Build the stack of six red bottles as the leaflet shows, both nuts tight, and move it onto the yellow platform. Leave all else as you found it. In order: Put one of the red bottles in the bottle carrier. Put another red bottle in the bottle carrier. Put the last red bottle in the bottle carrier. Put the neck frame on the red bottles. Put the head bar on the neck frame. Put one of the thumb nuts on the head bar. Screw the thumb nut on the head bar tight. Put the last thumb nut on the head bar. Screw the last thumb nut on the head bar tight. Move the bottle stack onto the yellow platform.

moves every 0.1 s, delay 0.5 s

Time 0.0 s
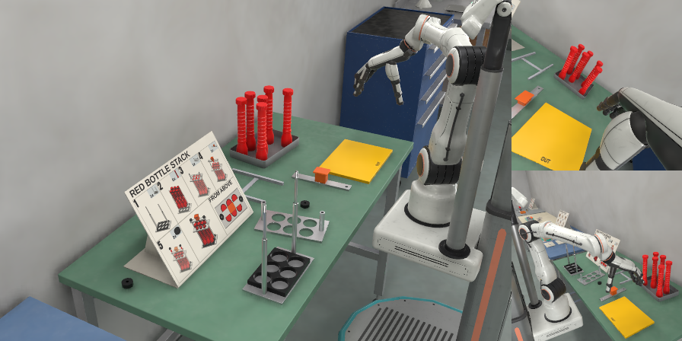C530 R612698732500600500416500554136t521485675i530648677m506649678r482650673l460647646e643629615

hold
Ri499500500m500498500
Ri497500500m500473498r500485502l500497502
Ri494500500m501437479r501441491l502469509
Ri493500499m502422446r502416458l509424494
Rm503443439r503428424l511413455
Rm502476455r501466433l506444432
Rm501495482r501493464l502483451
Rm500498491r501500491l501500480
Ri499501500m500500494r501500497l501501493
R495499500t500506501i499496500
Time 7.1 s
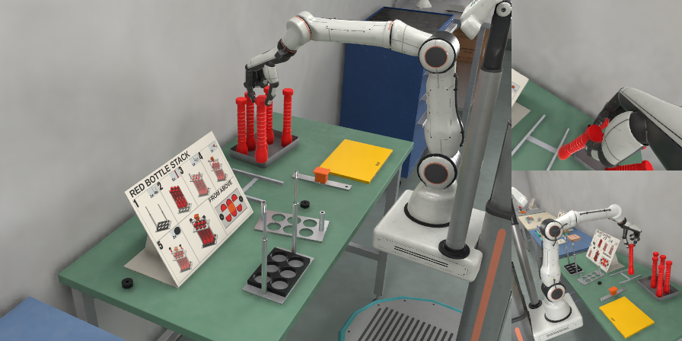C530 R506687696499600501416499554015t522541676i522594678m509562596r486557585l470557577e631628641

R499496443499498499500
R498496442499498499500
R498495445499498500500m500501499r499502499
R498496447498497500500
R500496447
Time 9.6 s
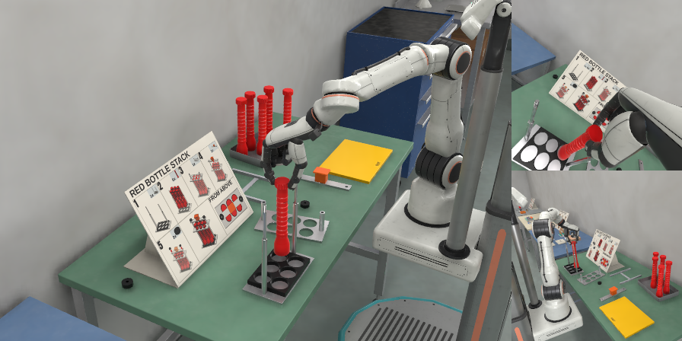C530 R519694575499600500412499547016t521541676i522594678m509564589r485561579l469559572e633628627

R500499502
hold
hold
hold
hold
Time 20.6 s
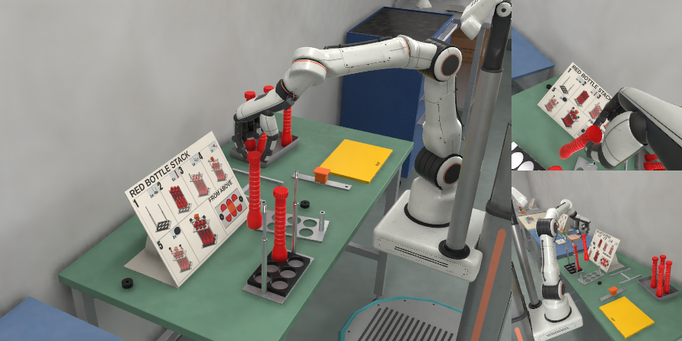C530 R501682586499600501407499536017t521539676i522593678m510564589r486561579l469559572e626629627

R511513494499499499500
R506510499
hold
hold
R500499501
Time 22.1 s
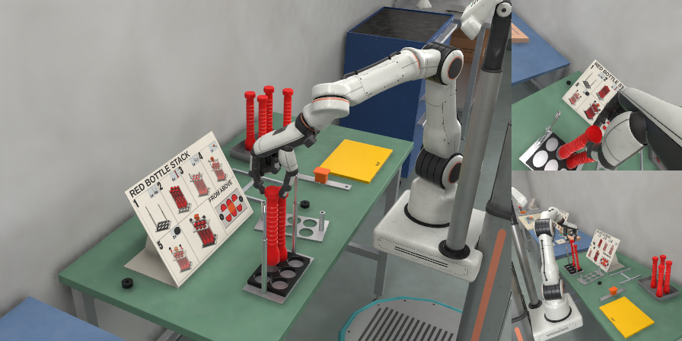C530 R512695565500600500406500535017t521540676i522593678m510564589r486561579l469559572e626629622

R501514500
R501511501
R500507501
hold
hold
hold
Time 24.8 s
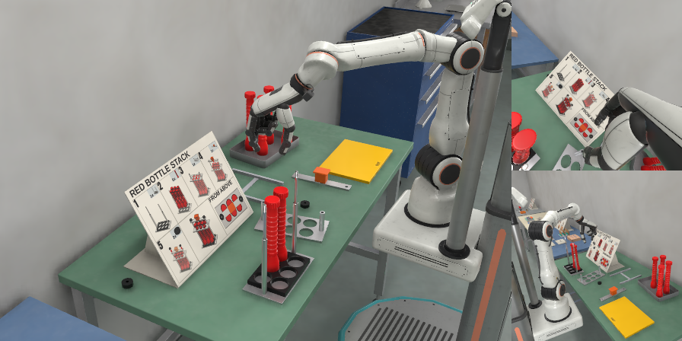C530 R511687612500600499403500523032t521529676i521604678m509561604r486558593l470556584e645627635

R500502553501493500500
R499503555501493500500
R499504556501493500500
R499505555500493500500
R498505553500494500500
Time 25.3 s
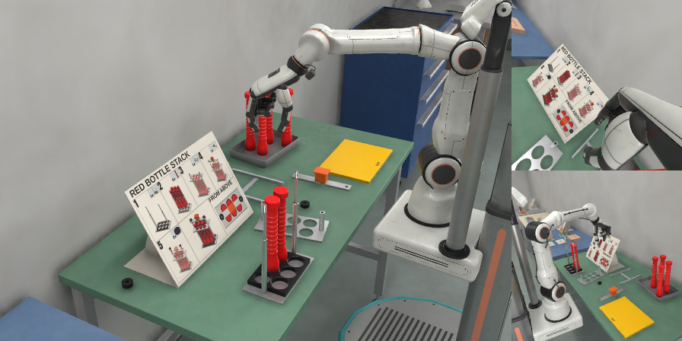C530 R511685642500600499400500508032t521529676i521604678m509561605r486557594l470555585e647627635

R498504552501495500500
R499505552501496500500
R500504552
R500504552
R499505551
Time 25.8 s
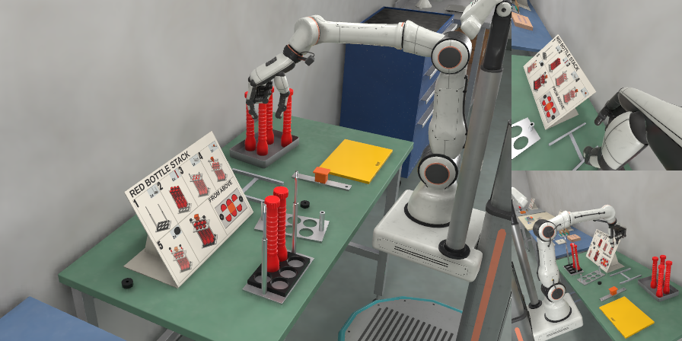C530 R510687672500600499400500494032t521529676i521604678m509561605r486557594l470555585e637627638

R499506552
R500505554
R501504554
R501504550
R500505545
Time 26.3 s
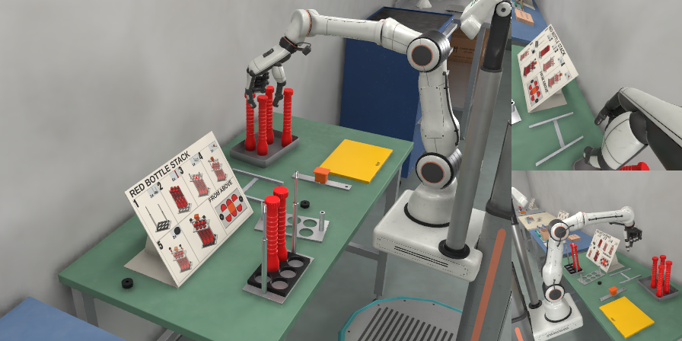C530 R509690700500600499401500488032t521529676i521604678m509561605r486557594l470555585e625630649

R499505536
R500505528
R501504517
R501504510
R500502504
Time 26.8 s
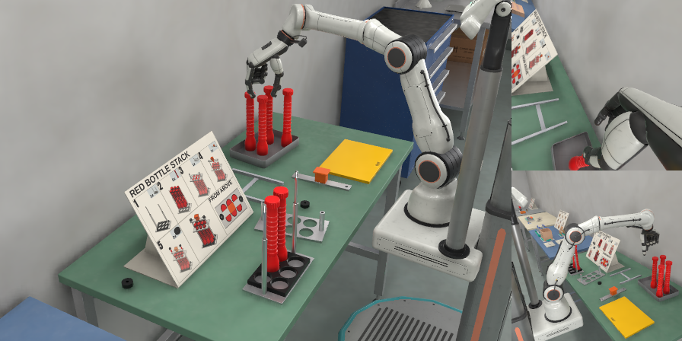C530 R508693729500600499401500488032t521529676i521604678m509561605r486557594l470555585e613638666

hold
hold
hold
R501499499
hold
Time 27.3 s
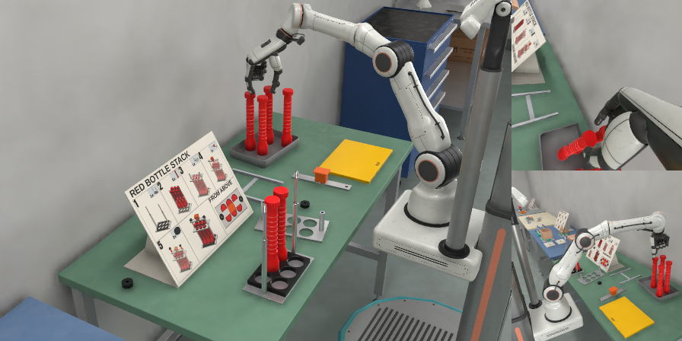C530 R508696743500600499401500488032t521529676i521604678m509561605r486557594l470555585e608645675

R501499498
hold
R501499498
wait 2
R501504500
R501510501500499501500
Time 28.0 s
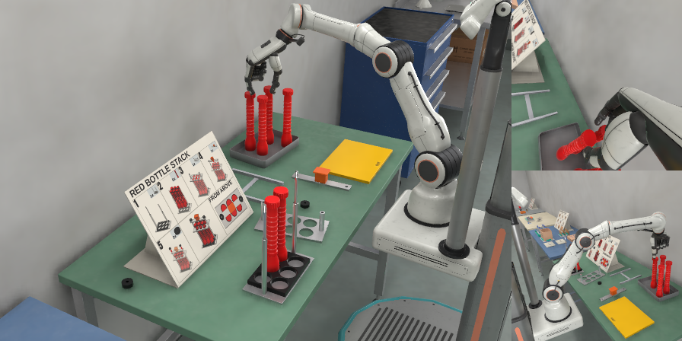C530 R508696743500600500401500488032t521529676i521604678m509561605r486557594l470555585e608645675

R501513501
R502513500
R502510499
R501506499
hold
hold
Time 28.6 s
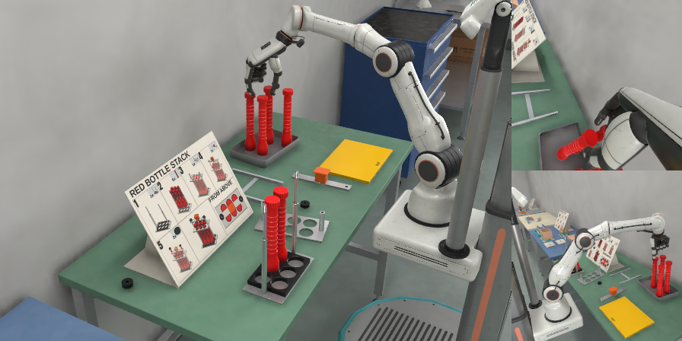C530 R508698743500600500401500488032t521529676i521604678m509561605r486557594l470555585e608644675

hold
Rt501505500i500494500
R501498500t501511500i500488500
Rt500512500i500488500
R500497499t500510500i500494500
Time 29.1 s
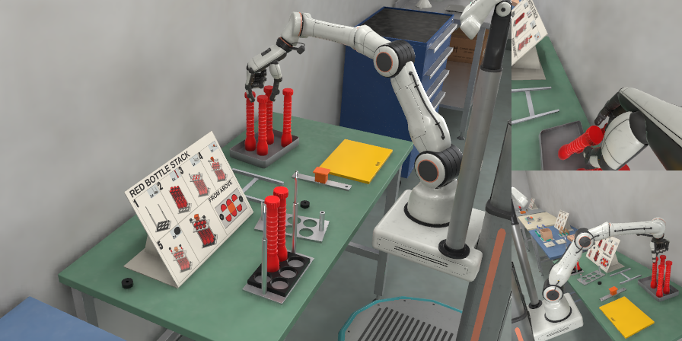C530 R508703743499600500401499487032t521529676i521604678m509561605r486557594l470555585e609644675

R500491496t500499500
R500485491t501506498i501489497m500500498r500501498l500501498
R498479477t501514496i502481495m500500495r500500496l501500496
R496477461t502522494i503477493r500500496l501500496
R495477450i503479494m500500495r500500496l501501496
R495481446t502523494i504478494m500500496r500500496l501501496
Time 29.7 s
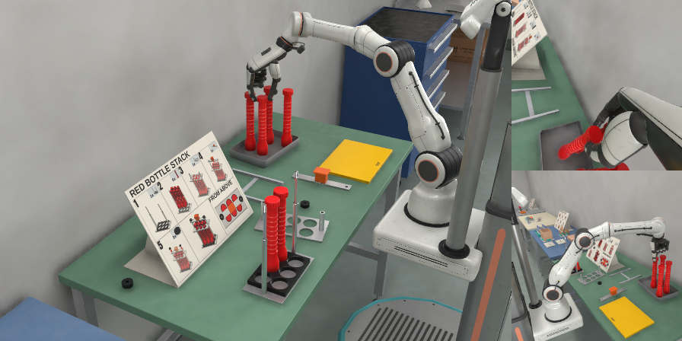C530 R508703743499600500401499487018t521539677i521595679m509561605r486557594l470555585e609644675

R495486447m500500496r500500496
R494488446i503478493m500500496r500501496l500501497
R494489445m500500496r500501496l500500497
R494490445m500500496r500501496l500501497
R496491446500501500500m500500496r499501496l500501497
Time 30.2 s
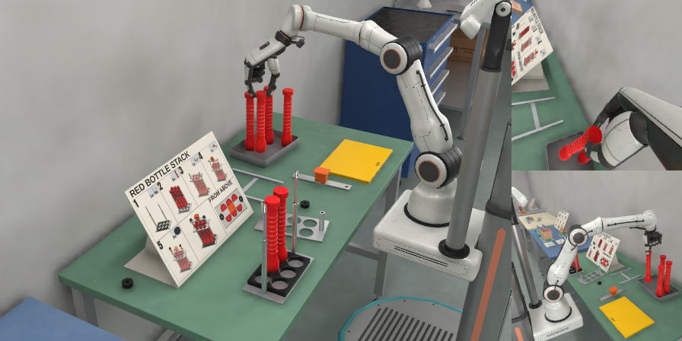C530 R506693728499600500401499488017t522538676i522592678m509562600r486557589l471556581e613638665

R498492445
R499492446499501500500m500501497r499502498l500501498
R499493447499502500500
R500494447m500502498r500502499l500501499
R500495445499501500500
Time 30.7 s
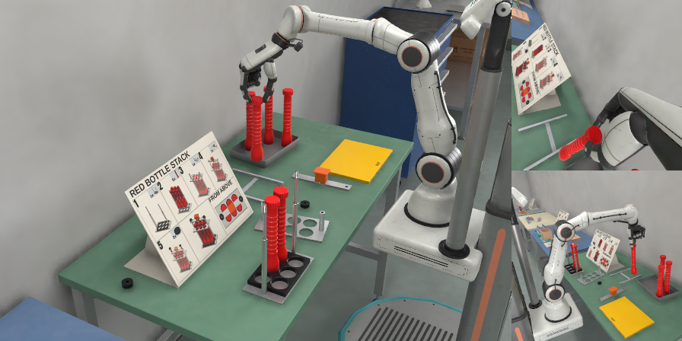C530 R502687698499600500401499488017t522538677i522591678m509562593r486558583l470557575e621631650

R500496444499501500500
R499497444500502500500
R498497443
R497497443499501501500
R497496445499501501500
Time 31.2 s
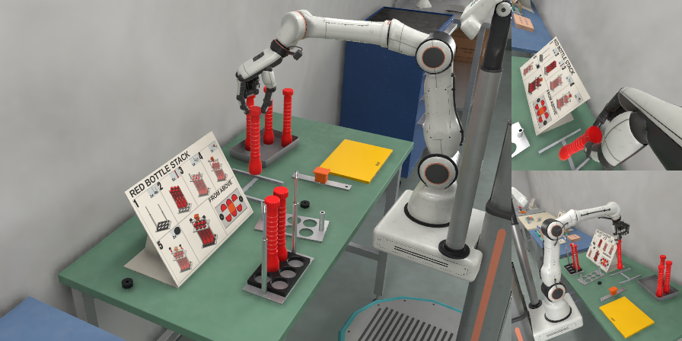C530 R501684669500600501400500491017t522538677i521591678m509563589r486560580l469559573e630628640

R497495446499501500500
R497495446499501500500
R497496445499501500500
R496496447
R496496447
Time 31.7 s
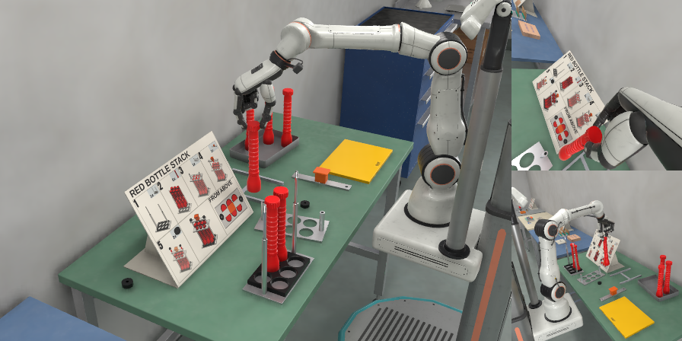C530 R499682637500600501400500494018t522538677i521591678m509564589r486560580l469559572e635627636

R496497448
R497497448
R499499446
R502501446
R507505447
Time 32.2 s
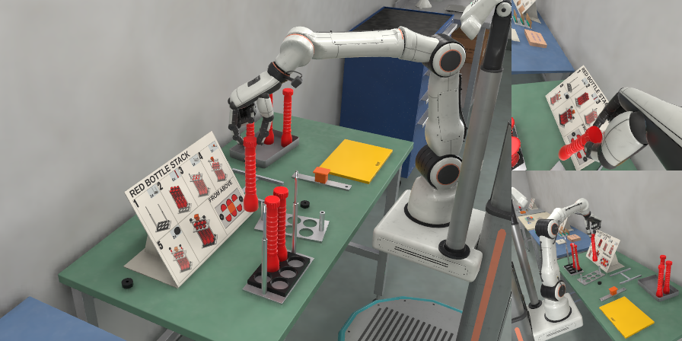C530 R497680607500600501400500497018t522538677i521591678m509564589r486560580l469559572e630628633

R512509451
R517516458
R520520464
R519522475499500500500
R516519485
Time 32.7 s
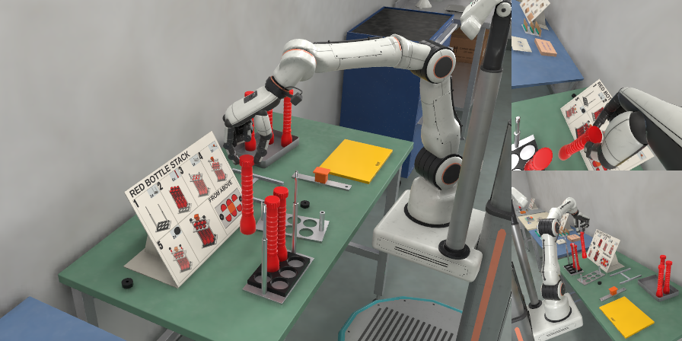C530 R495680577500600501400500496018t522538677i521591678m509564589r486560580l469559572e622630625

R510515493
R505510497
hold
hold
R501499501
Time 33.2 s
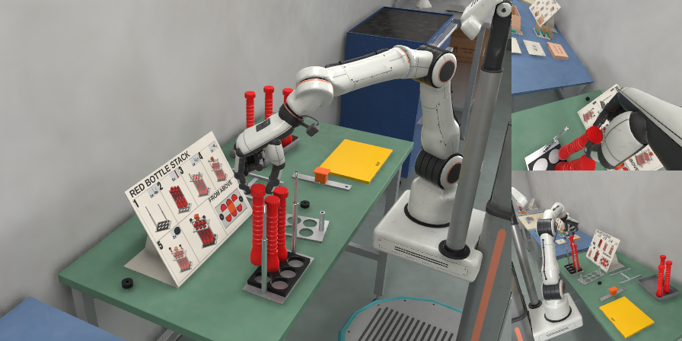C530 R503689555500600501400500497018t522538677i521591678m509564589r486560580l469559572e622631620

hold
hold
hold
R500499502
R500500503
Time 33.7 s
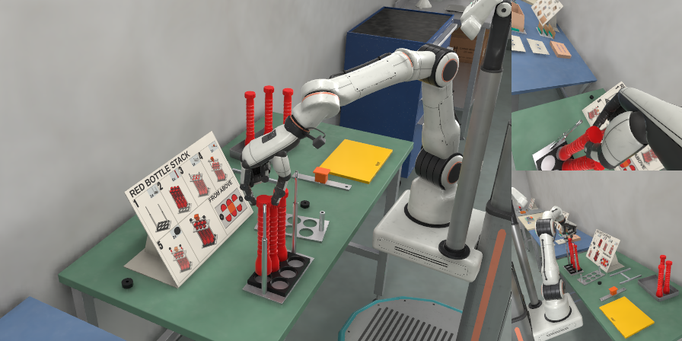C530 R506694553500600500400500496018t522538677i521591678m509564589r486560580l469559572e623630620

hold
R501499501
hold
Rt501523494r499501499
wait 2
R501505501499500501500
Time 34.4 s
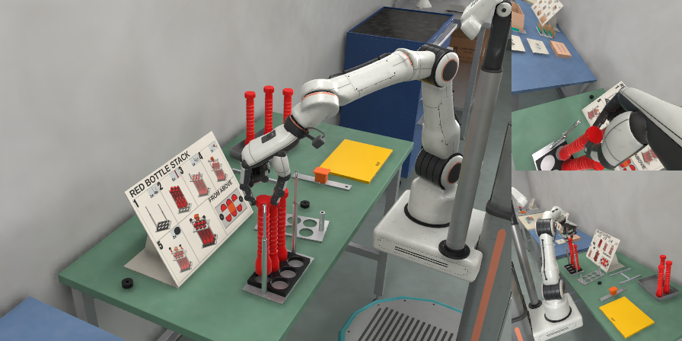C530 R506695554500600500400500496018t522538677i521591678m509564589r486560580l469559572e623630620

R501511501498500501500
R500515501
R500515502
R501512502
R501507501
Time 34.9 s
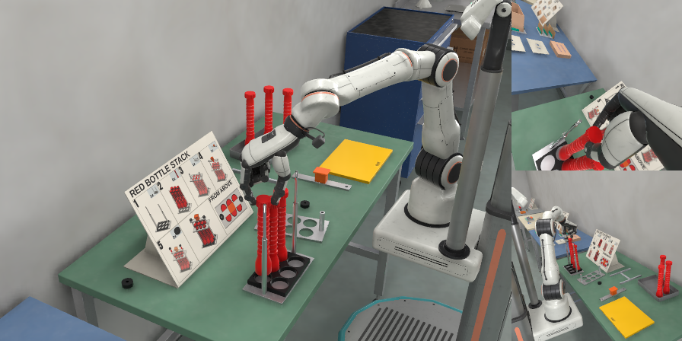C530 R506694553500600500400500496018t522538677i521591678m509564589r485561579l469559572e623630620

R501503501
R501502501
hold
hold
R501501501t501512497i502489497
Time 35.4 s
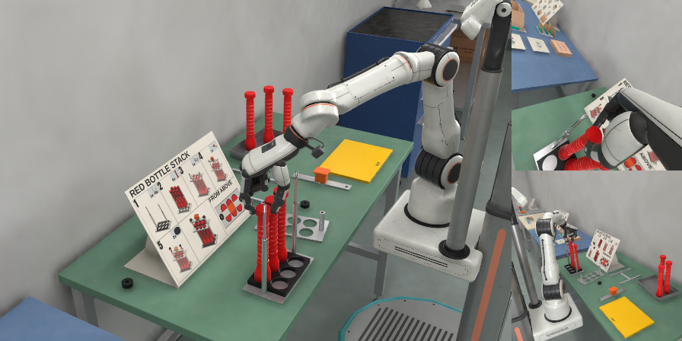C530 R506702554499600498400499496018t522538677i521591678m509564589r485561579l469559572e623630621

R501500501t500499500i500499500
R500500501i500501500
R500498501t500498500i500501500
R501492503t500499500i500502500
R501484507t500498500i500502500
R499475521t500492500i500510500m500498506r500498505l501498504
R498472535m500499508l500498504
R498478548t500495500m500499508r500498510l501497508
R499487553t500499500m500500509r500499507l501498506
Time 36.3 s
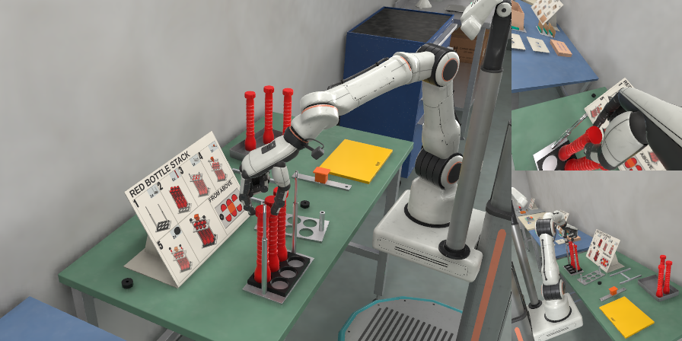C530 R505702554499600498400499496021t522536677i521593678m509564589r485561579l469559572e623630621

R498492556m499500508r500500505l501500505
R497493556m499500507r500500503l500500502
R497495557r500500503l500500503
R497496557
R498497557m500500501r500499502
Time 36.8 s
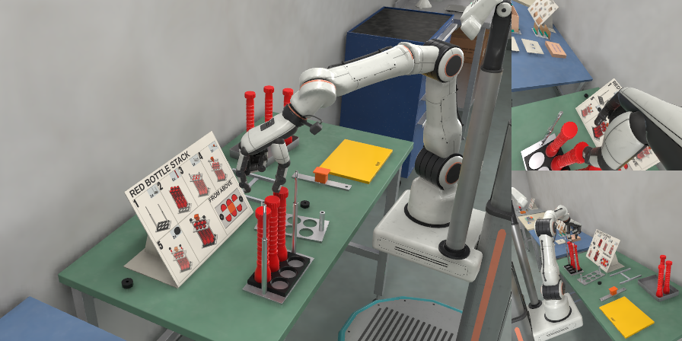C530 R505691567499600498400499496033t522528677i521603678m509563596r485558585l469557577e628628626

R498497557
R499497557
R498497555
R498498555
R499500557501501500500
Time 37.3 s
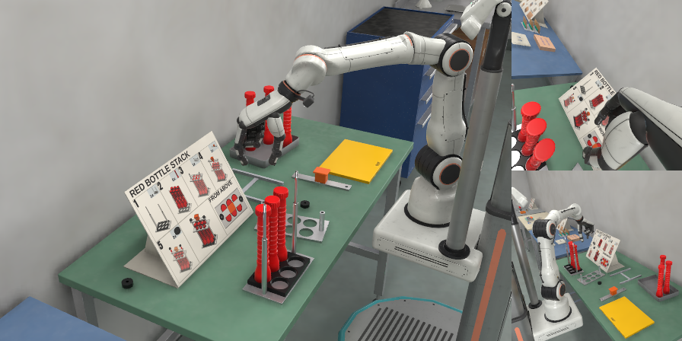C530 R503688598499600497400499496033t522529677i522604678m508562605r486558592l469556584e636627633

R498501557501504500500
R497502557501507500500
R498502557501510500500
R500501556501512500500
R500501555502513500500
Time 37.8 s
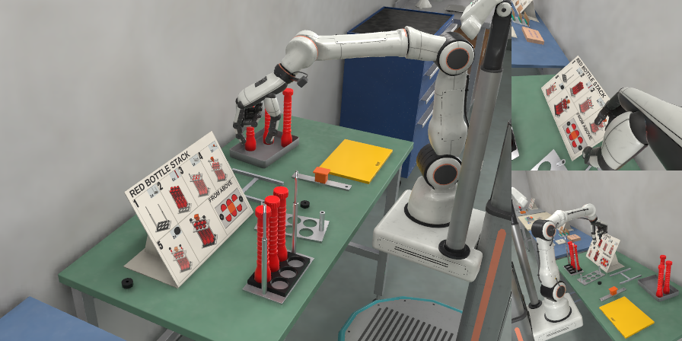C530 R501687628499600497400499496033t522529677i522604678m509562605r486557593l469556584e638627635

R498503554502513500500
R497503556502513500500
R497502557502513499500
R498501556502512500500
R499502556502510500500
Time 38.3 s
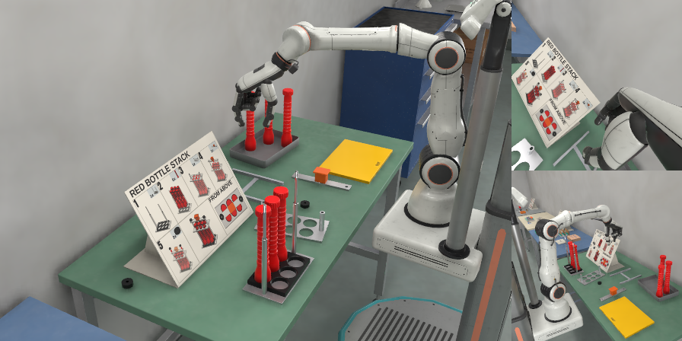C530 R500688659499600497400499510033t522529677i522604678m509562605r486557593l469556584e634627637

R499503554501507500500
R499503555501504500500
R499503555
R499503554
R499504555
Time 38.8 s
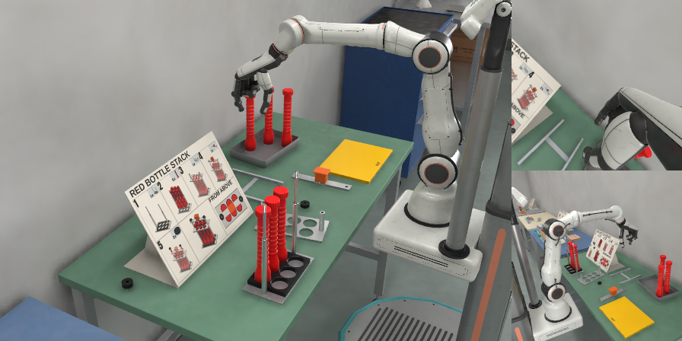C530 R498690690500600499405500533033t522529677i522604678m509562605r486557593l469556584e626629643

R499505555
R500505553
R500504548
R500503538
R500504529
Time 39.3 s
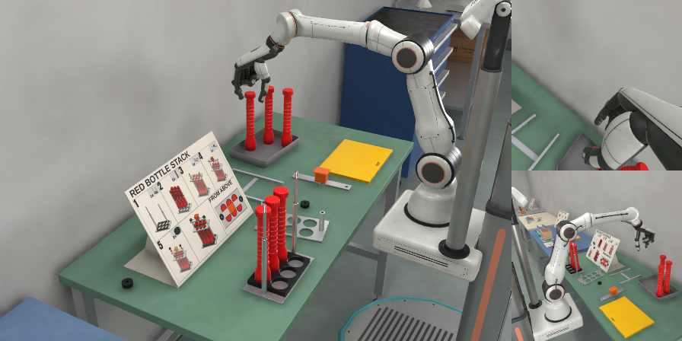C530 R497692720501600499408501539033t522529677i522604678m509562605r486557593l469556584e615634654

R500503519
R500502512
R501500504
hold
R501499499
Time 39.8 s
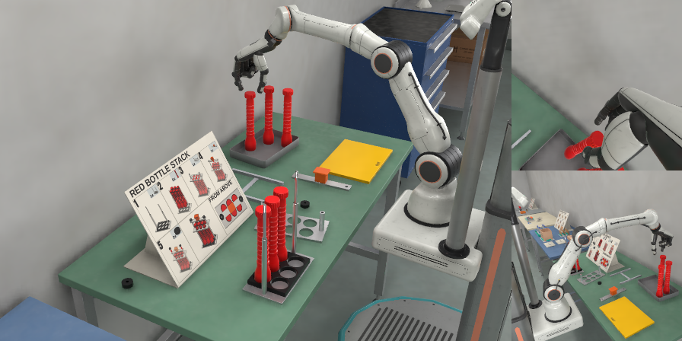C530 R497695747501600499408501539033t522529677i522604678m509562605r486557593l469556584e605644670

hold
hold
hold
R501498499
R501498498
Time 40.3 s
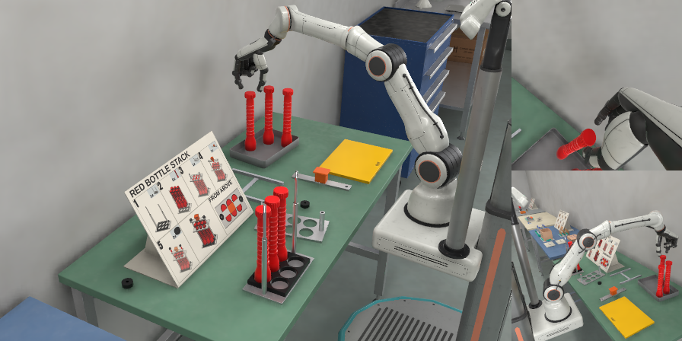C530 R496696753500600499408500539033t522529677i522604678m509562605r486557593l469556584e603647674

hold
hold
hold
R500505501
R500511501501500500500
R500515501
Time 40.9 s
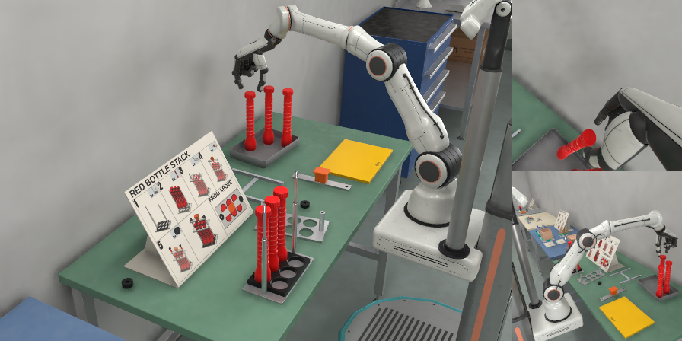C530 R496696753500600500408500539033t522529677i522604678m509562605r486557593l469556584e603647674

R500513500
R501510500
R502506500
R502503500
hold
hold
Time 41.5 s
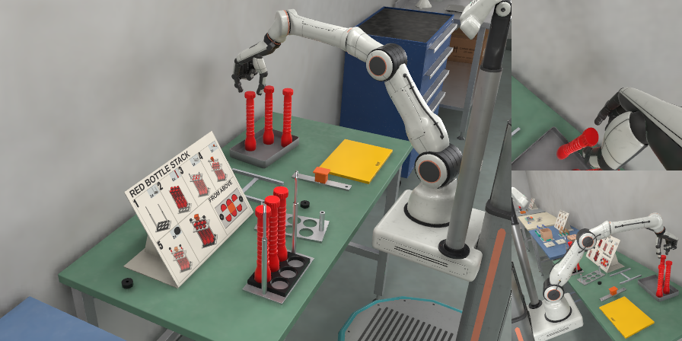C530 R496700753500600500408500539033t522529677i522604678m509562605r486557593l469556584e603646674

R501498499t500503500i500497500
R501497499t500509500i500491500
Rt500512500i500487500
R501496499t500511500i500488500
R502491496t500503499i500496499
R504484489500498501500t500510497i501489496m500500497r500500497l501500498
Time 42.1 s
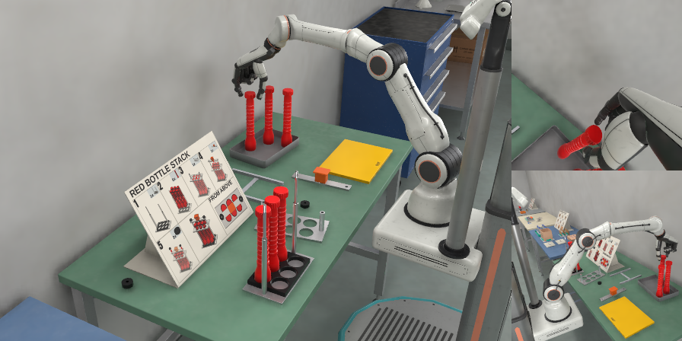C530 R496704753500600500408500539033t522529677i522604678m509562605r486557593l469556584e603646674

R509480474500495501500t501518495i502482494m500500495r500500496l501501496
R514479460500493500500t502522494i503480494r500500496
R517481452500491499500t502522494i503480494m500500495r500500496l501501496
R519486451500489499500m500500496r500501496l501501497
R519489449499487499500m500500496r500501496l501501497
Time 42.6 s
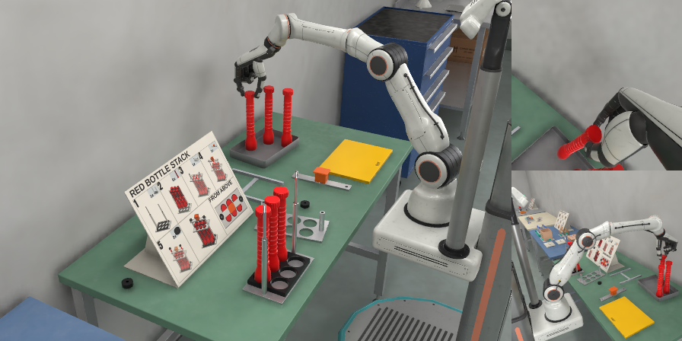C530 R496702753500600500408500539018t522538677i522595679m509562605r486557593l469556584e604646673

R520490449499487499500m500500496r500501496l500501497
R519491447498486499500m500500496r500501496l500500497
R519492446498485499500m500500496r500501496l500500497
R518492447499485499500m500500496r500501496l500501497
R518492447499484499500
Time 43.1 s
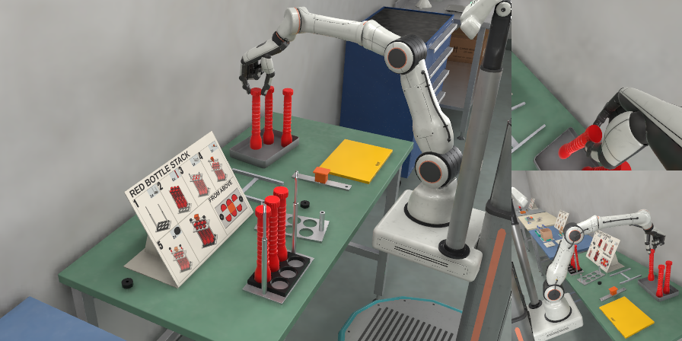C530 R503693732499600502403499525016t521540676i522593677m509562598r486557587l470557579e615635660

R518492448498484499500m500501497r500502498l500501498
R517493448498484499500
R515493448498484499500
R514493447498483499500
R514494447499483499500
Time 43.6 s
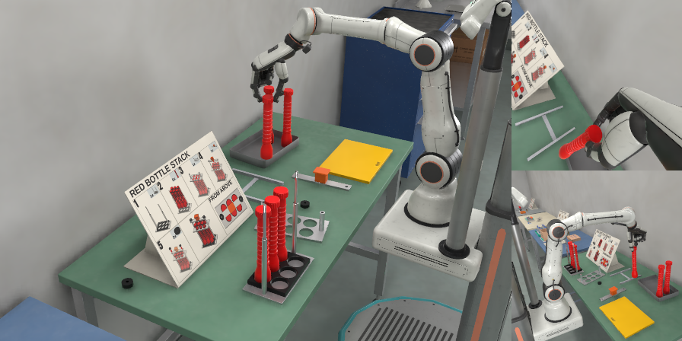C530 R513688704499600502400499499016t521540676i522593677m509562592r486559582l470558574e629628646

R515495447499484499500
R514494445498485499500
R513494444498485499500
R514494444498486499500
R515494446499487499500
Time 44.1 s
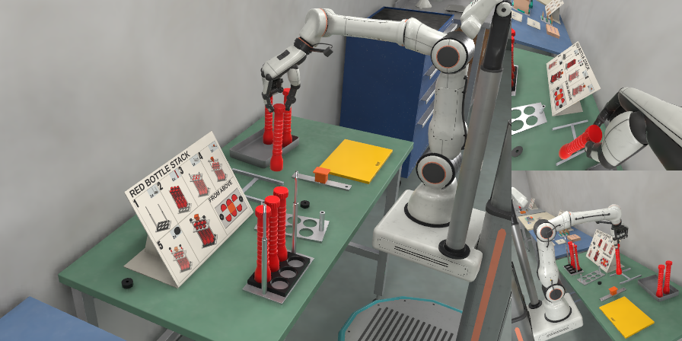C530 R521685675499600501405499470017t521540676i522593677m509563589r486560580l469559572e641627637

R516494447499488499500
R516495447498488499500
R516496447498489499500
R516497446498491500500
R515497447498495500500
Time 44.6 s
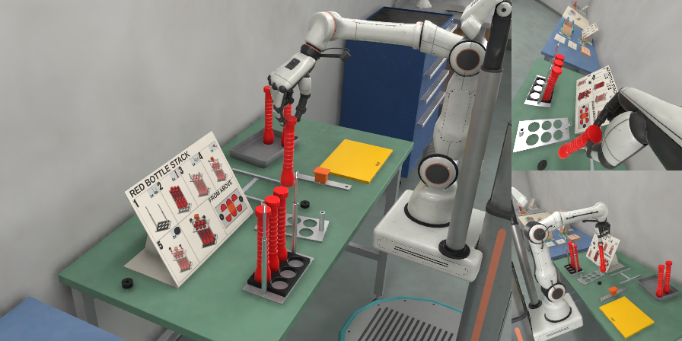C530 R528682649499600501416500446017t521540676i522593677m509563589r486560580l469559572e650627632

R513499446
R509502445
R505504445
R499507447
R492511449
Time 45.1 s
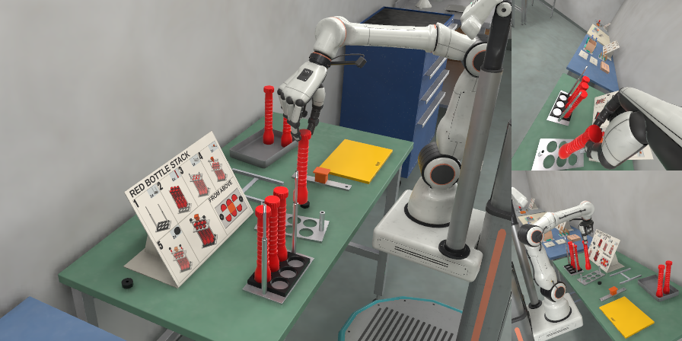C530 R536680619500600502429501429017t521540676i522593677m509563589r486560580l469559572e659628634

R483517456
R478521467
R479522478
R483519487
R489514494
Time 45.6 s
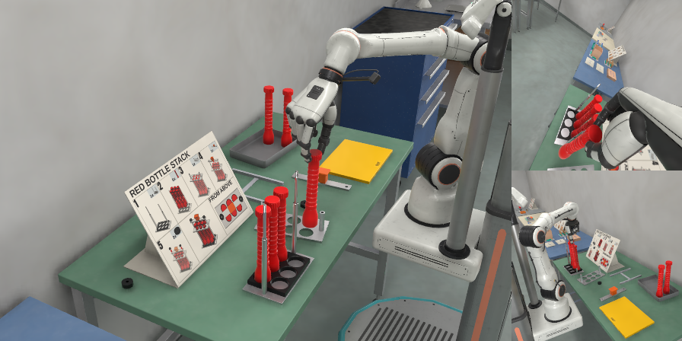C530 R540682587500600501431501427017t521540676i522593677m509563589r486560580l469559572e659628639

R494509498499500501500
R498504500
hold
R500500501499500501500
hold
